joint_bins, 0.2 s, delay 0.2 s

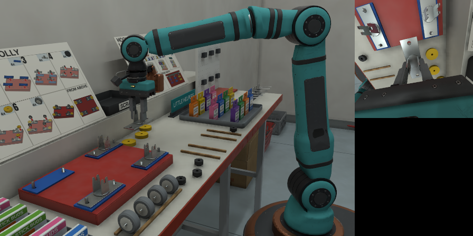R joints -29 3 98 0 79 121, 609 305 128, 0 0 -100, 100 -3 0, 29. Base. Camera 38 1196 447, 41 -86 -30, -90 -43 -2

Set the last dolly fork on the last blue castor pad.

118 140 111 128 132 138 39 128 128 128
